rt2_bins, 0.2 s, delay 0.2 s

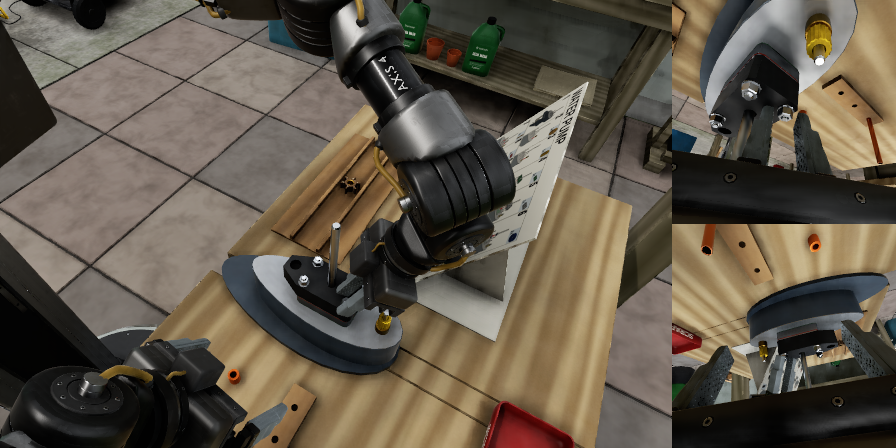R 466 -8 992, 17 56 -81, -96 29 0, 110. L 543 160 945, -44 -16 -88, 34 -94 0, 22. Base. Camera 602 -128 1468, -18 61 -77, 94 34 5

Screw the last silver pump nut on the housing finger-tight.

0 128 128 128 128 128 128 1 128 128 128 128 128 128 253 128 128 128
